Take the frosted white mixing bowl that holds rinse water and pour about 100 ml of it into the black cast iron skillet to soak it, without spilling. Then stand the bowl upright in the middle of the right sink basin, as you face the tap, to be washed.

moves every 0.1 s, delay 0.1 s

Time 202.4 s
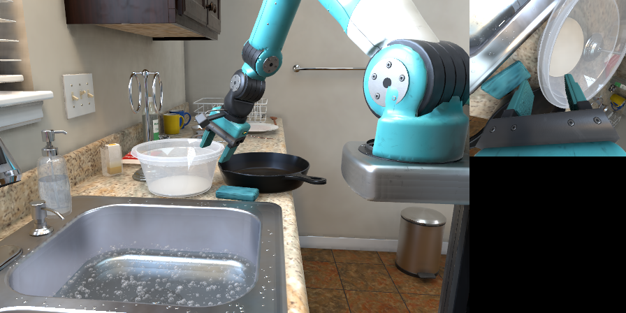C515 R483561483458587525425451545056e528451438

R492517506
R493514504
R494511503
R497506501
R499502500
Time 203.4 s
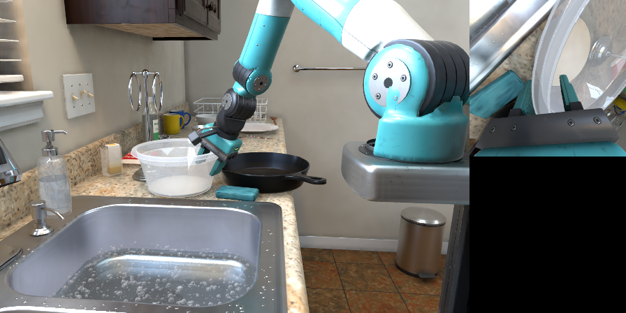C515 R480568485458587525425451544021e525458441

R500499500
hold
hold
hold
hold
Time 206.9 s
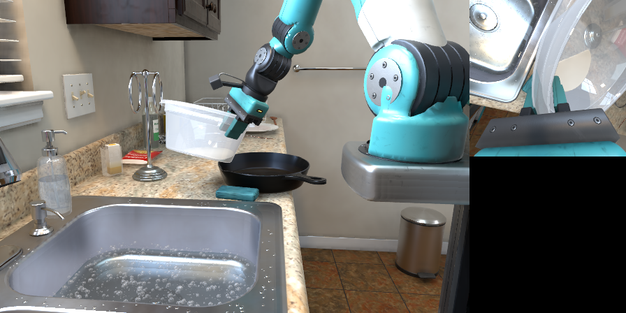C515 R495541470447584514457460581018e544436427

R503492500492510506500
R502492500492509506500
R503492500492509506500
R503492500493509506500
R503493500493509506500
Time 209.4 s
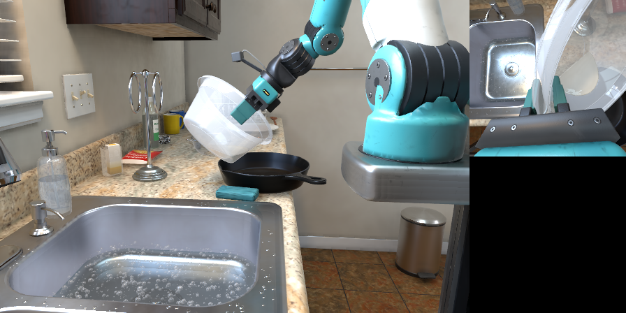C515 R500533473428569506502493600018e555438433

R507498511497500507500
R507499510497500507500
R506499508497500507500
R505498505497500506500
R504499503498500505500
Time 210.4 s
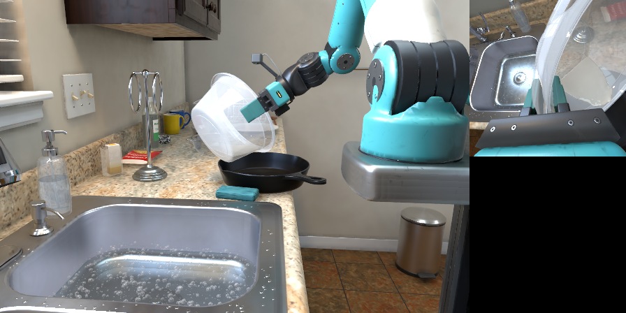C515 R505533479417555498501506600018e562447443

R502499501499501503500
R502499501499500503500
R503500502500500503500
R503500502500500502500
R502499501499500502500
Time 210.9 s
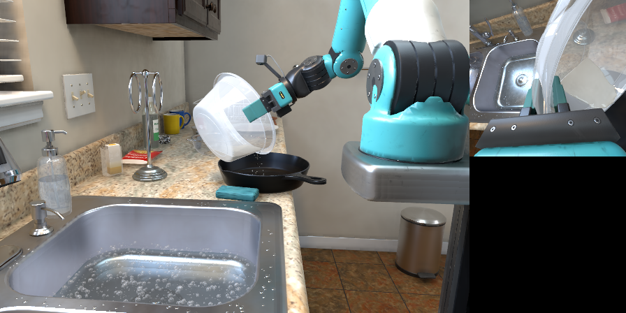C515 R506533480414552497501508600018e564449445

R502499501499500503500
R502500501
R502500501500500503500
R502499501499500503500
R503500502
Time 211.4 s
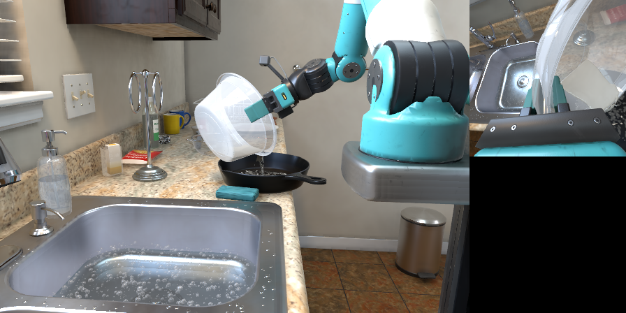C515 R507533480412548496501510599018e566452447

R502499501500500502500
R502499501500500502500
R502499501500500502500
R502500501500500502500
R501499501500500502500
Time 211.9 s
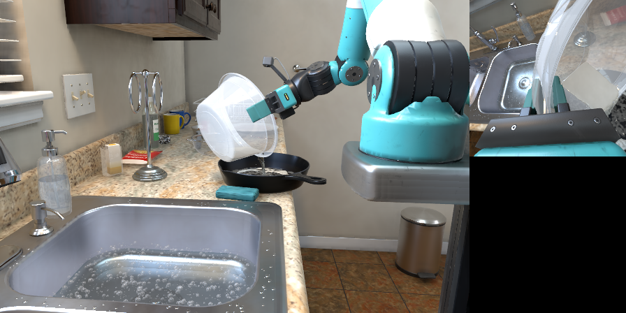C515 R508533481411546495501512599018e567453448

hold
R501499500500500501500
R501499500
hold
hold
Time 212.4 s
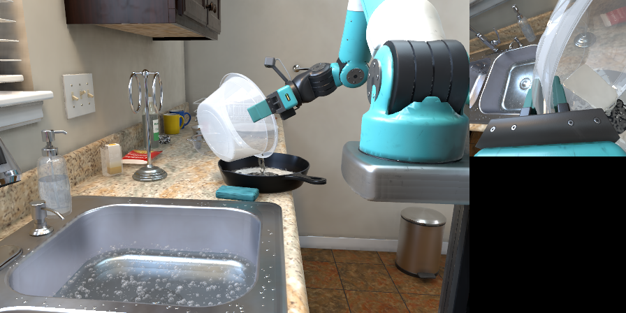C515 R508533481411545494500513599018e567454448

hold
hold
hold
hold
R498500498502500498500
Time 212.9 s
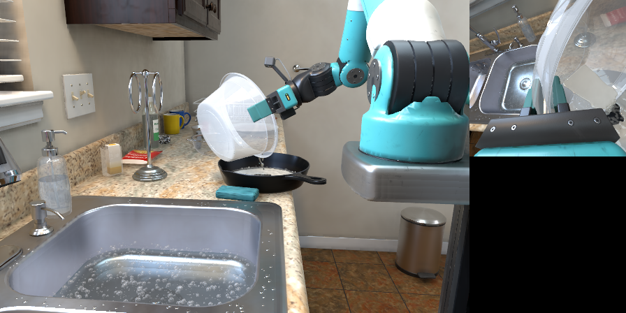C515 R508533481411545494500513599018e567454448

R495500497503500496500
R493499495505500494500
R492498495506500492500
R491498494506500491500
R491498494506500491500
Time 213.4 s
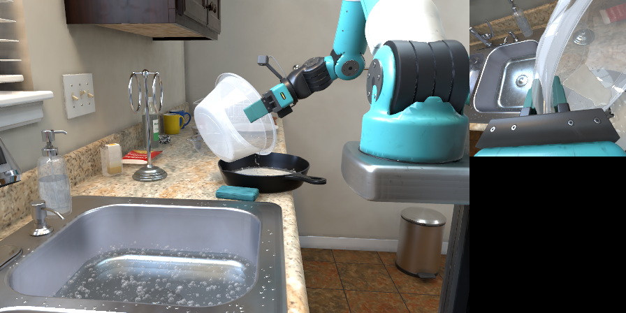C515 R505533479416554498502506600018e562447442

R491499495506500492500
R493500495506500492500
R494500496505499494500
R496499497504499496500
R498500499502500498500
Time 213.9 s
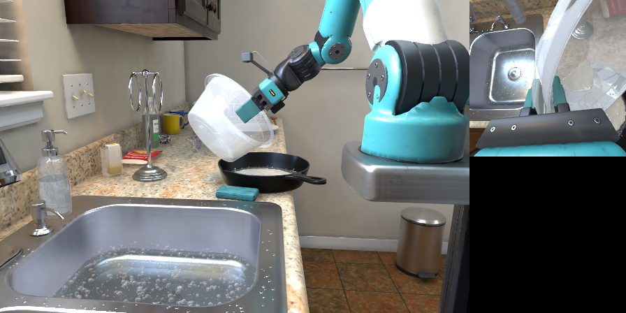C515 R501533477425566503501497600018e556441436

hold
hold
R500499500501500500500
hold
hold
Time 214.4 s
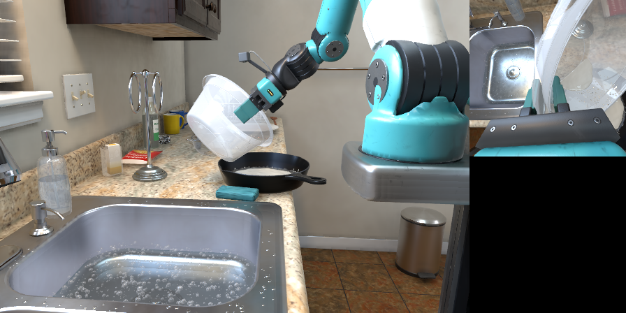C515 R501533476426567504502496600018e556440435

hold
hold
hold
hold
hold
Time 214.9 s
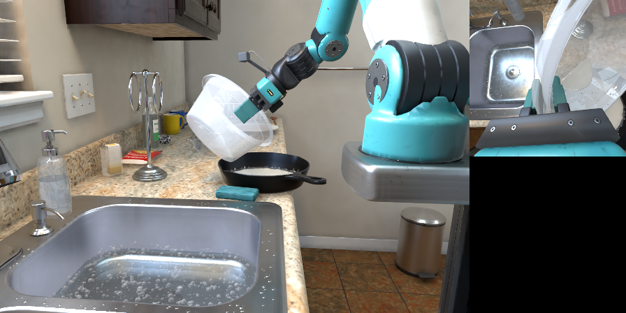C515 R501533476426567504502496600018e556440435

hold
hold
hold
hold
hold
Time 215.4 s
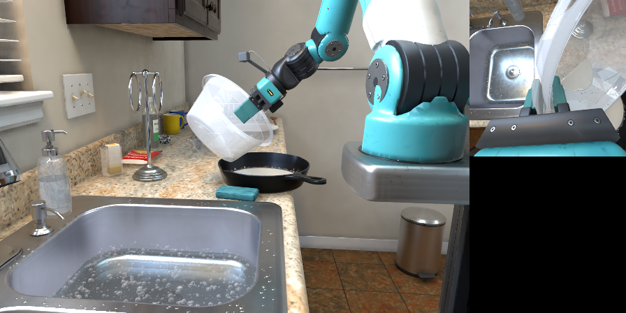C515 R501533476426567504502496600018e556440435

hold
hold
hold
hold
hold
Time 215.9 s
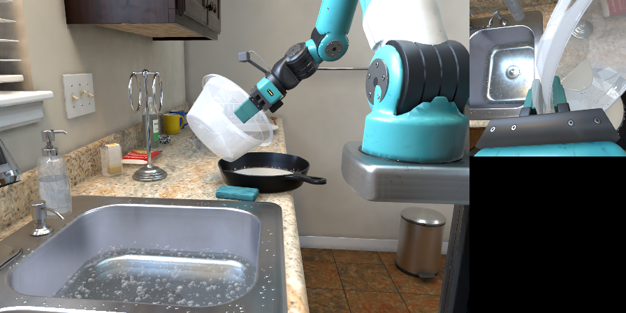C515 R501533476426567504502496600018e556440435

hold
hold
hold
hold
hold
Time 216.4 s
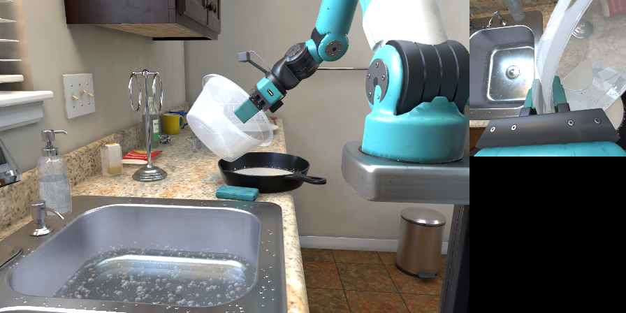C515 R501533476426567504502496600018e556440435

R498500495503499497500
R495500490505498494500
R490500482508497491500
R488501476511496488500
R486502470512495487500
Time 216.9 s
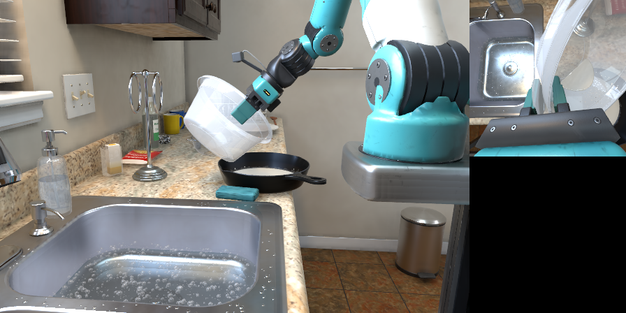C515 R498534471433574508498488599018e551435427

R485503466513494486500
R484504463513493486500
R483505460513492486500
R483506457512492487500
R483507453512492487500
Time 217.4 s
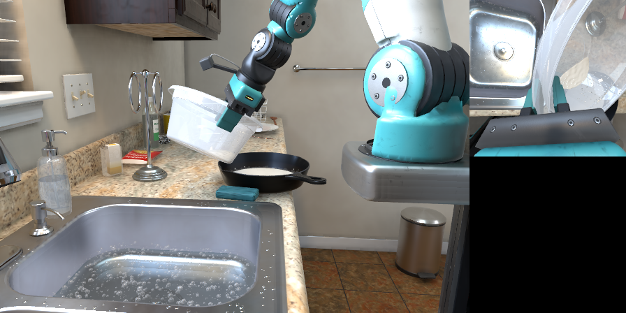C515 R490536452452586520480468593018e540428409

R483508451512491488500
R484510451511490490500
R484513450509490491500
R485515450508489492500
R486519452507489494500
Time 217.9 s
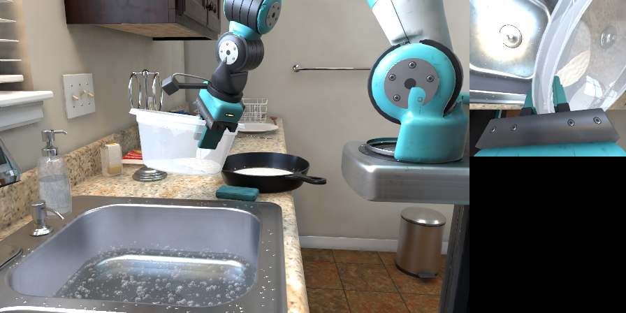C515 R481543424467589531456456578018e527428393

R488524453506489495500
R489530458505489496500
R491536463504489496500
R494543471503491497500
R496546478501492499500
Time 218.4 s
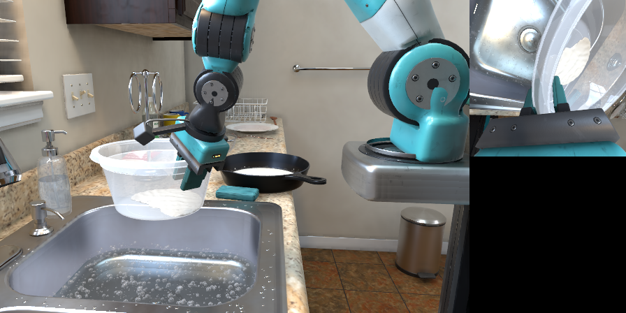C515 R475560403468589532439454564018e505440380

R498548486501494500500
R500550491501495500500
R500548495
R501544498500498500500
R501539499
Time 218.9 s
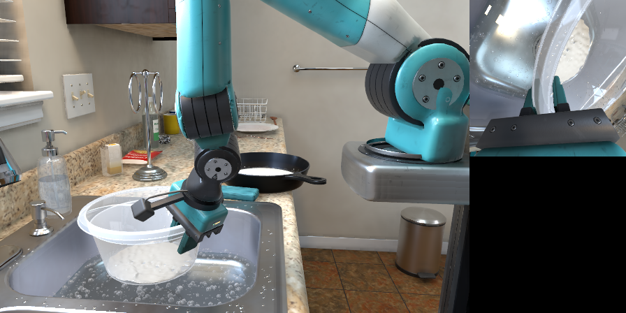C515 R475584398466589530434454559018e484465376

R501532500500499501500
R500526500
R500521500
R500517500
R501512500
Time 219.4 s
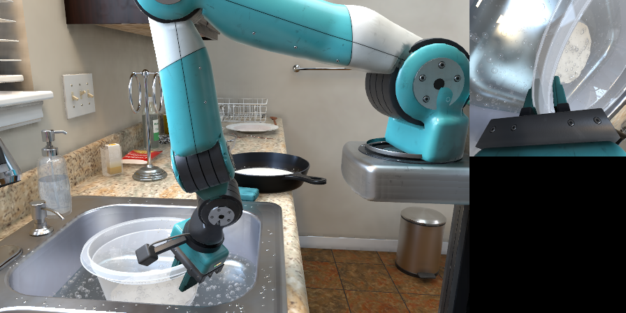C515 R475599398465589529433454558018e478480375

R501507500
hold
hold
hold
hold
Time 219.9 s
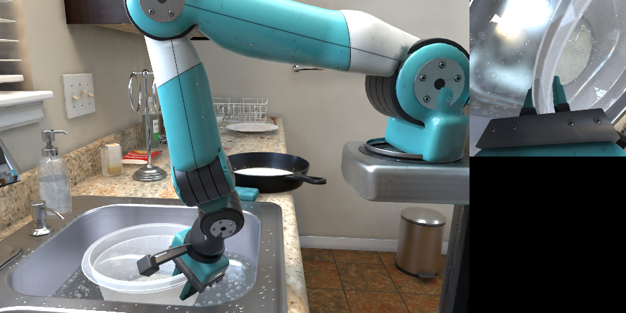C515 R475601398464588530433453558018e477482375

R500502500500500499533
hold
hold
R500499500
R500497499
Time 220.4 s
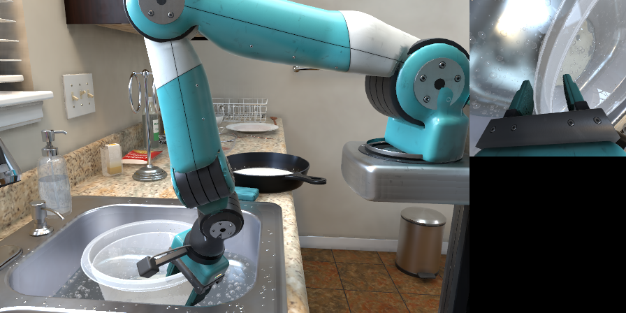C515 R475602398465589530433454558051e477483375

R503491497
R505483495
R506472494
R505463494
R503457495
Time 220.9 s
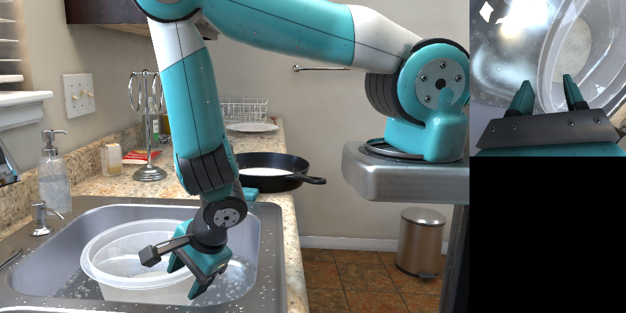C515 R477593396465589530433454558051e481471372

R501454496
R499455497
R498455497
R497457498
R496461499
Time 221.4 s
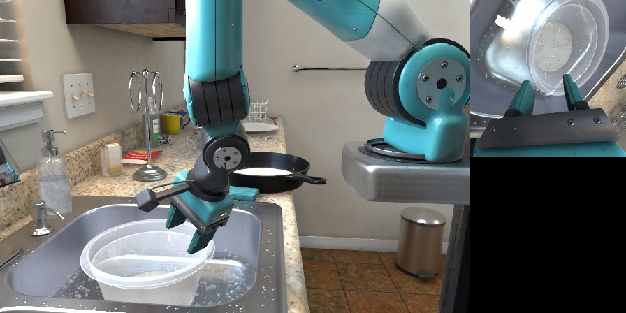C515 R477567394465589530433454558051e499445373

R497470500
R498479500
R499490500
R499497500
hold
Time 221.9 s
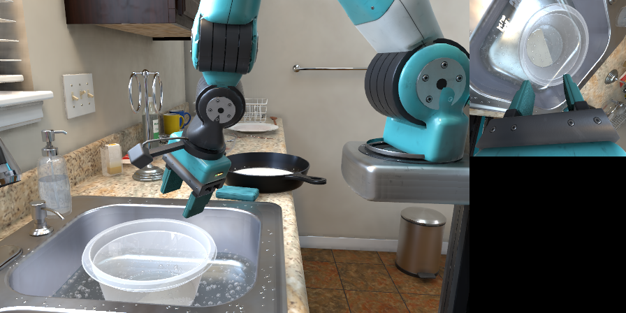C515 R476557394465589530433454558051e508437374

hold
hold
hold
hold
R500501500
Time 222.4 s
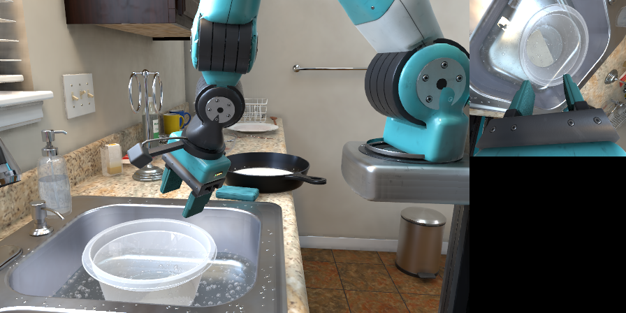C515 R476557394465589530433454558051e508437374

hold
hold
hold
hold
hold
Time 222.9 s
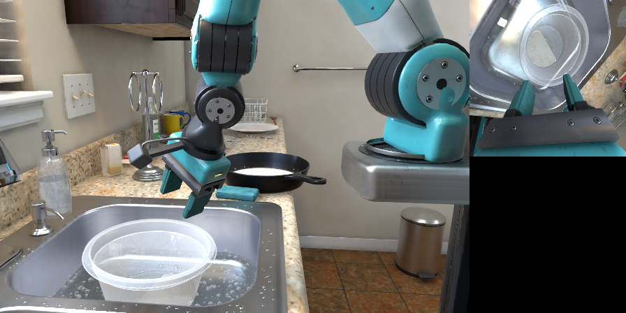C515 R476557394465589530433454558051e508437374

hold
hold
hold
hold
hold
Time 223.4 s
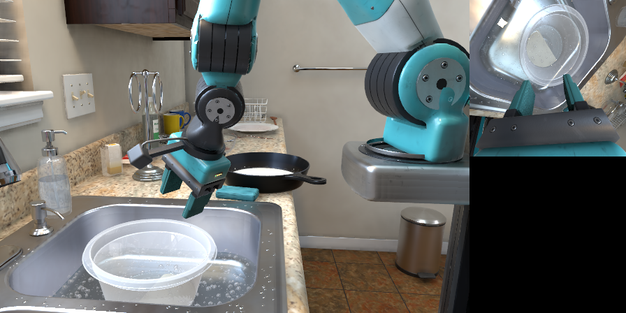C515 R476557394465589530433454558051e508437374

hold
hold
hold
hold
hold
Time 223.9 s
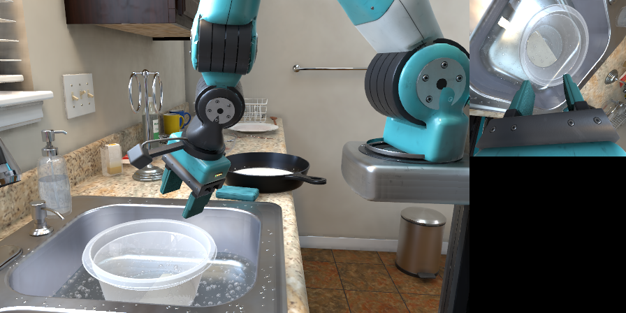C515 R476557394465589530433454558051e508437374

done
